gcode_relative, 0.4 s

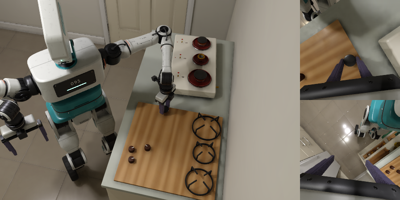R 330 -292 283, 0 0 -100, 0 100 0, 128. L 320 411 50, 0 0 -100, -42 91 0, 49. Base. Camera 1138 -163 1452, -52 30 -80, 50 87 0

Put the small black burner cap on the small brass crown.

T2 G91 G1 X-31.6 Y62.2 Z42.2 A0.2 B-0.1 C10.9 S40.9
